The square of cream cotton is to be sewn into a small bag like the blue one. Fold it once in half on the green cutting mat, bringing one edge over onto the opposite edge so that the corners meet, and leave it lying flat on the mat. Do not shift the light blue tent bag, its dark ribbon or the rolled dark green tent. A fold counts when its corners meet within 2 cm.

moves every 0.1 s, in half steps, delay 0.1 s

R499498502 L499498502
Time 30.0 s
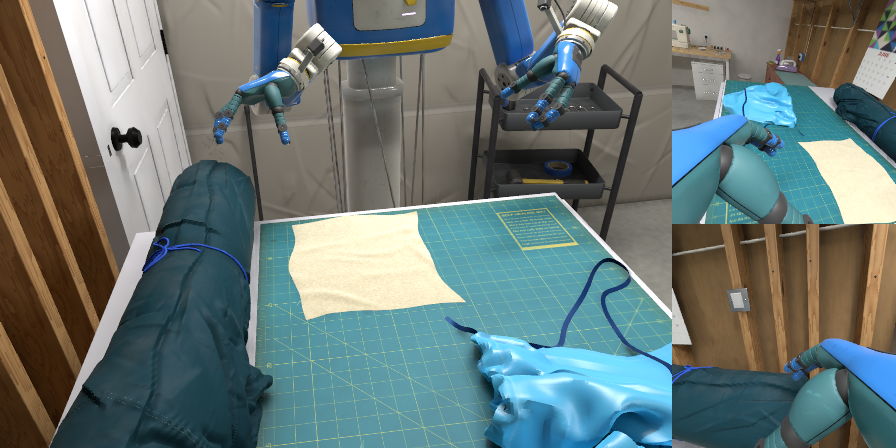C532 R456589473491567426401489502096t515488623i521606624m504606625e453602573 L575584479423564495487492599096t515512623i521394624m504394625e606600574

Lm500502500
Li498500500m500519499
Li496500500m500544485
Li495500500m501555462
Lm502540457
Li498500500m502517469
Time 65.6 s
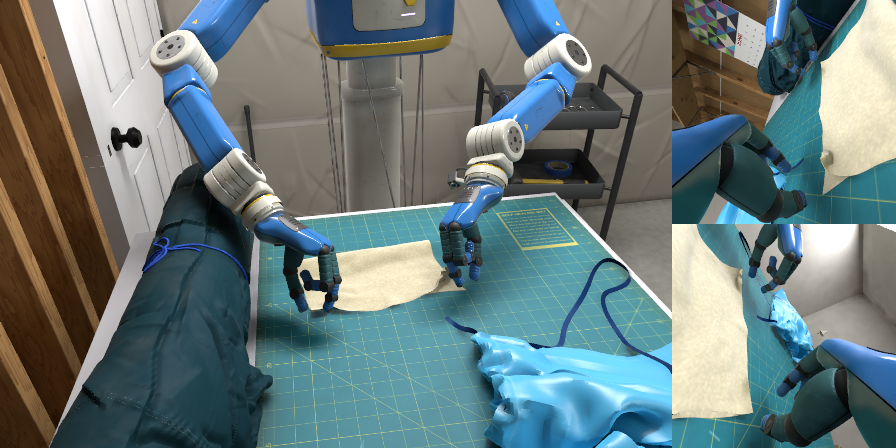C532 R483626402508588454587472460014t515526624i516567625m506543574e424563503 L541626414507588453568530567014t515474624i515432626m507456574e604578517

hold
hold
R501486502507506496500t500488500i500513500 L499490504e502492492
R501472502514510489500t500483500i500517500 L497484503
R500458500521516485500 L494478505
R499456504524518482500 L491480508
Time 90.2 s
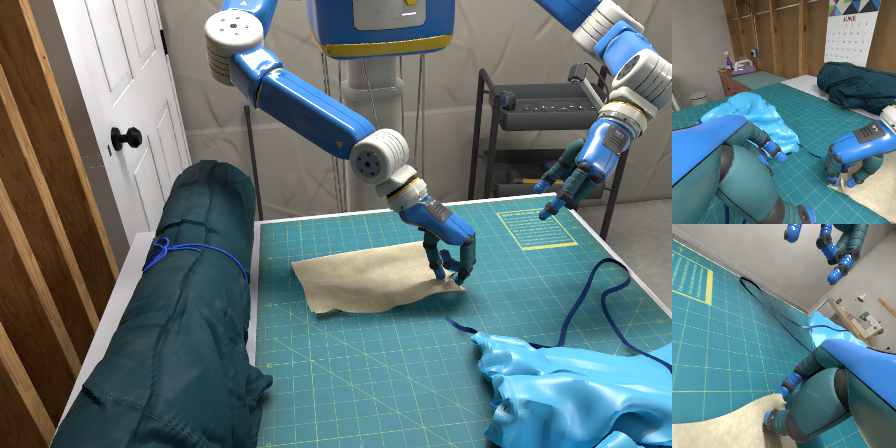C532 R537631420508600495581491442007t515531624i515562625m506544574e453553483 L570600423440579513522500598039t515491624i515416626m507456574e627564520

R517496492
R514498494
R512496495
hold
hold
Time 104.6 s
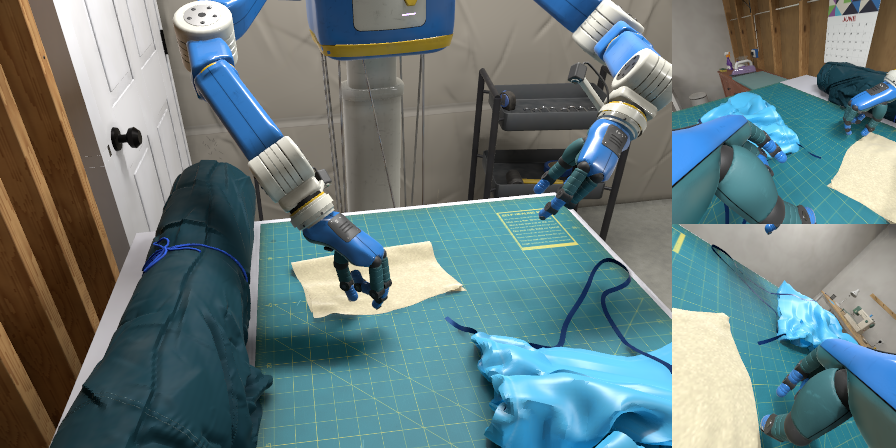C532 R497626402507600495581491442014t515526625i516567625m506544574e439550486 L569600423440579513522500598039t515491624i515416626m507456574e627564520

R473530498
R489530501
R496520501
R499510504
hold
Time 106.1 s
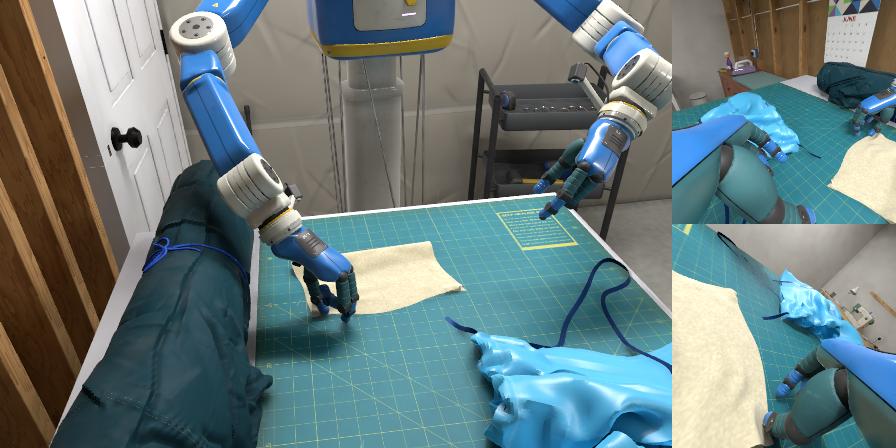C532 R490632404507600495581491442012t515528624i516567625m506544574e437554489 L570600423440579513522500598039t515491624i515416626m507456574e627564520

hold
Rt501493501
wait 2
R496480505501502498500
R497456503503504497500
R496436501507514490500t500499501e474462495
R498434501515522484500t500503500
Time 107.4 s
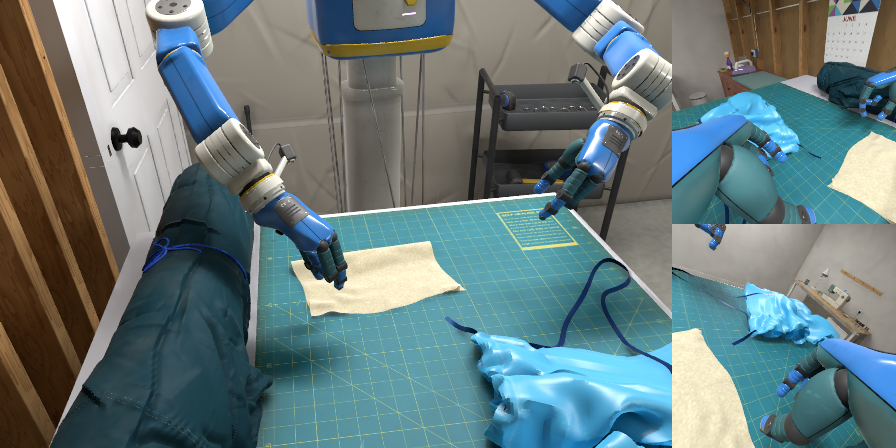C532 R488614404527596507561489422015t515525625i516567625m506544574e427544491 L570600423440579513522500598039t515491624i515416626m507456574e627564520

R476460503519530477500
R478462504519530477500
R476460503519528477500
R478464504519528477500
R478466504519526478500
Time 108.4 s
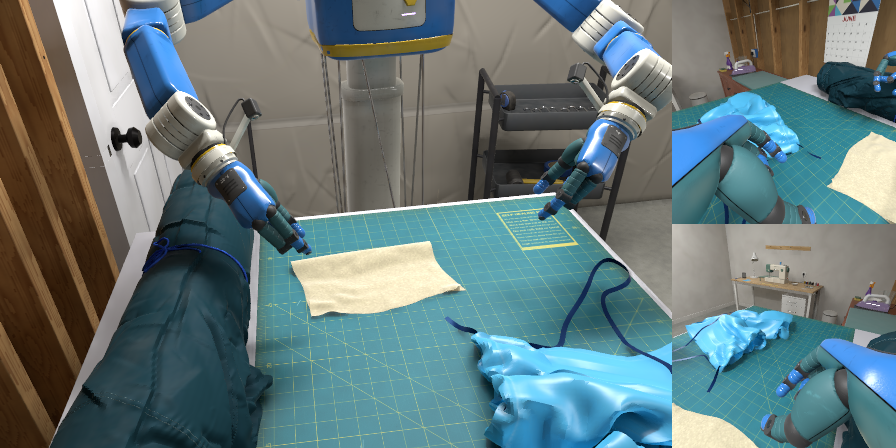C532 R480600405560579514523500403014t515526624i516567625m506544574e417538496 L569600423440579513522500598039t515491624i515416626m507456574e627564520

hold
hold
hold
hold
hold
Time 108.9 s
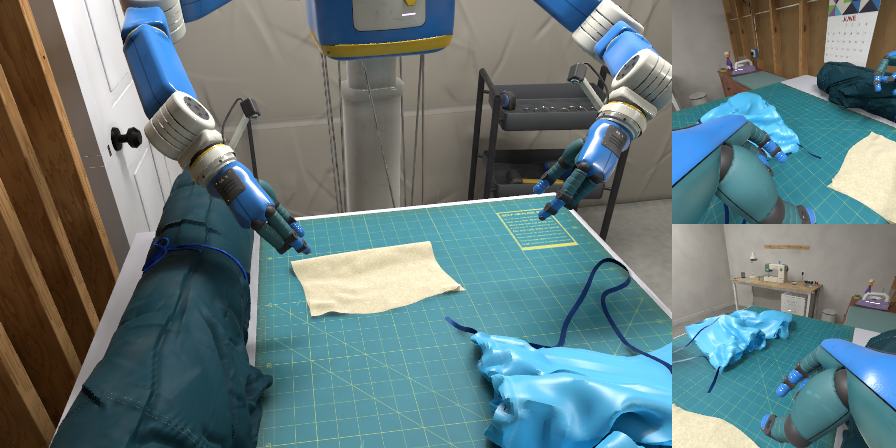C532 R480600405560579514523500403014t515526624i516567625m506544574e417538496 L569600423440579513522500598039t515491624i515416626m507456574e627564520

hold
hold
hold
hold
hold
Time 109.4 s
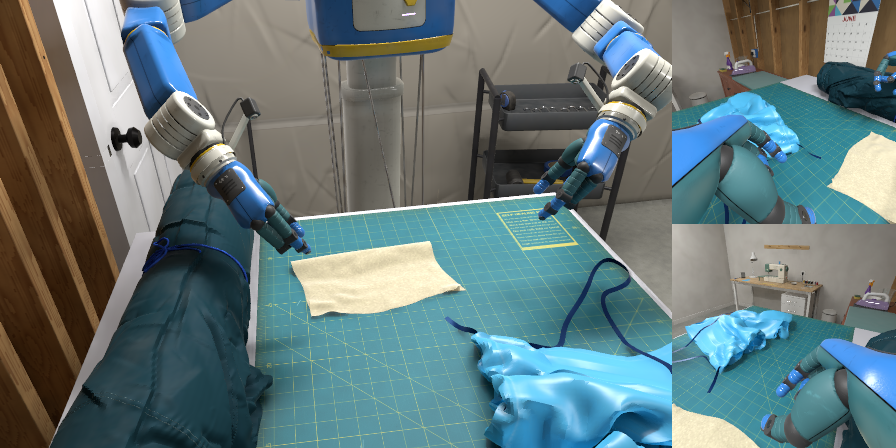C532 R480600405560579514523500403014t515526624i516567625m506544574e417538496 L569600423440579513522500598039t515491624i515416626m507456574e627564520

done
